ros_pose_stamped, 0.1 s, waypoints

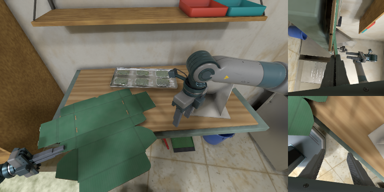R 439 -159 978, 0 0 -100, 61 -79 0, 61. L 363 375 847, 41 -91 0, 24 11 97, 2. Base. Head 0 46. Camera 134 1 1436, 69 0 -72, 0 -100 0
right_pose: {position: {x: 0.4390, y: -0.1594, z: 0.9783}, orientation: {x: -0.947, y: -0.322, z: -0.001, w: 0.001}}
right_gripper: {position: 0.0608}
left_pose: {position: {x: 0.3630, y: 0.3751, z: 0.8465}, orientation: {x: 0.666, y: 0.237, z: 0.056, w: 0.705}}
left_gripper: {position: 0.0017}
base: {forward: 0.0000, left: 0.0000, turn_left: 0.000}
head: {pan: -0.002, tilt: 0.802}

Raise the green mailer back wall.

right_pose: {position: {x: 0.4395, y: -0.1589, z: 0.9782}, orientation: {x: -0.947, y: -0.321, z: -0.001, w: 0.000}}
left_pose: {position: {x: 0.3667, y: 0.3770, z: 0.8584}, orientation: {x: 0.629, y: 0.323, z: -0.037, w: 0.706}}
left_gripper: {position: 0.0000}
base: {forward: 0.0000, left: 0.0001, turn_left: 0.000}
head: {pan: -0.002, tilt: 0.786}
